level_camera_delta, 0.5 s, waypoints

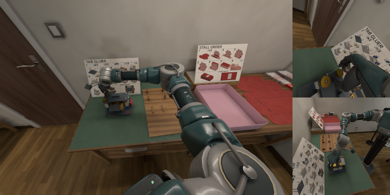R -285 486 490, -1 100 1, -68 -1 73, 42, tips 15 18 124, 24 75 125, 6 75 125, -10 40 66, -22 39 59. Base. Head -30 47. Camera 620, 0 73 68, 100 0 0

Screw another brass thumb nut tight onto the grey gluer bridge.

R499499501500426500501t500500500i500501500m500500500r500499499l500500500 B500500501
